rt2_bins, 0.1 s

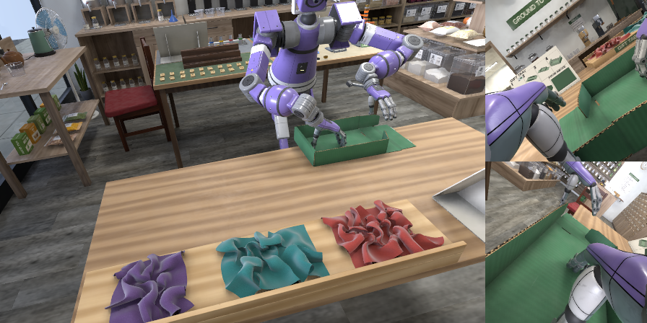R 564 -66 15, 1 3 -100, -5 100 3, 96, tips 15 -11 123, 21 106 124, 4 106 126, -12 107 121. L 488 191 64, 42 2 -91, -91 -4 -42, 96, tips 15 13 123, 22 -105 124, 4 -106 126, -13 -107 122. Base. Camera 1519 -514 658, -82 9 -57, 16 98 -7

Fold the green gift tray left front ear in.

0 128 128 128 128 128 128 0 128 128 128 128 128 128 128 128 128 128 128 128 138 127 128 128 130 128 0 128 128 128 128 128 128 128 128 128 128 128 128 128 128 128
